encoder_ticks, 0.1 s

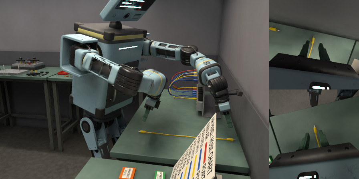R joints 90 16 -104 113 -87 83 75, 246 -41 92, -32 -13 -94, -38 92 0, 32. L joints 98 8 -112 54 -100 63 -107, 639 110 94, 31 13 -94, 34 -94 -2, 32. Torso joints 503. Base. Camera 891 -1083 577, -54 80 -26, 83 56 -1
3076,2227,861,3338,1057,2994,2901,32,3158,2136,771,2666,914,2769,835,32,503,0,0,2048

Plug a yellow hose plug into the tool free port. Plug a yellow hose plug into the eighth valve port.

3058,2225,838,3319,1035,2961,2922,33,3126,2114,766,2617,903,2741,821,32,503,0,0,2048
